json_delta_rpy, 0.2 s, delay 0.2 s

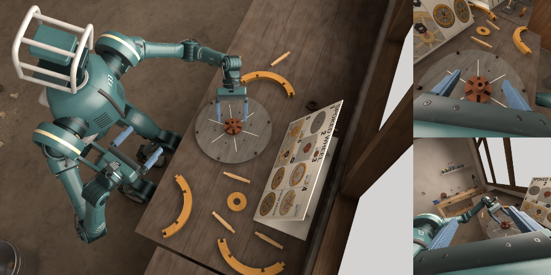R 390 -126 1144, 22 97 -7, 97 -22 -9, 110. L 545 163 886, 28 -74 -61, -94 -35 0, 91. Base. Camera 856 -411 2081, -28 35 -90, 91 41 -12

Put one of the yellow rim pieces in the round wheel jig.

{"left": {"position": {"x": -0.4, "y": -8.5, "z": -0.9}, "grip": 0.46}}
